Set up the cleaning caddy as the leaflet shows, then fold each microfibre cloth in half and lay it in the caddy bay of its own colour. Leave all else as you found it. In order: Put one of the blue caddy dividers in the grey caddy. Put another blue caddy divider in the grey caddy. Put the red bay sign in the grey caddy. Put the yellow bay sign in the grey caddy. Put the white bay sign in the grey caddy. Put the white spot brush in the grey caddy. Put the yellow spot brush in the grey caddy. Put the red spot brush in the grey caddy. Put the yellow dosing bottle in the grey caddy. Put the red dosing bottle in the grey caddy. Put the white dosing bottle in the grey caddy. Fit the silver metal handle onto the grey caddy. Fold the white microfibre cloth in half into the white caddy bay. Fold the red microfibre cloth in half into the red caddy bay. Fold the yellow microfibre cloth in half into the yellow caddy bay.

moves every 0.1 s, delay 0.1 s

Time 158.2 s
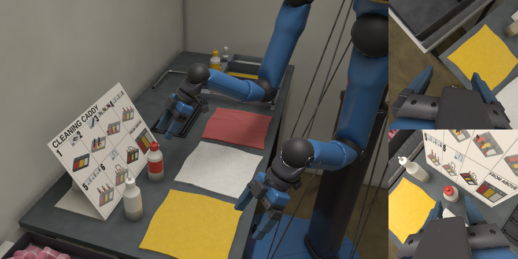C534 R472675509449582474455500589055e565660560 L533682415453586483466500594094e616664473

hold
R498502498
R494505494
R490508491
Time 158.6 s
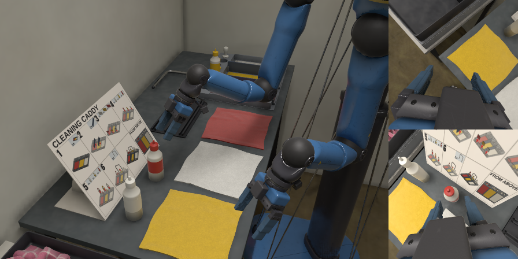C534 R471676508449582474455500589055e565660560 L533682415453586483466500594094e616664473

R487511488
R486513488
R486513489
R487513491
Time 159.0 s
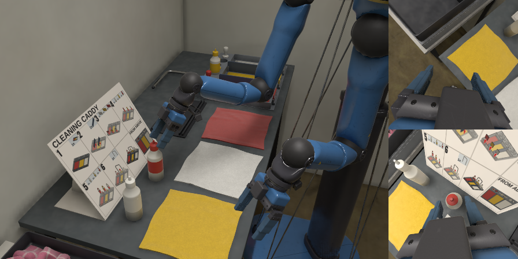C534 R464682502449582474455500589055e560658557 L533682415453586483466500594094e616664473

R489513493
R493509495
R496505497
R498502499
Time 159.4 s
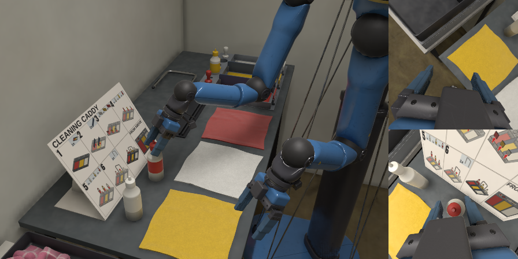C534 R461687500449582474455500589055e557657555 L533682415453586483466500594094e616664473

hold
R500500500
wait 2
R500499500500500500460
R500499500500500500460
R500500500500500500460
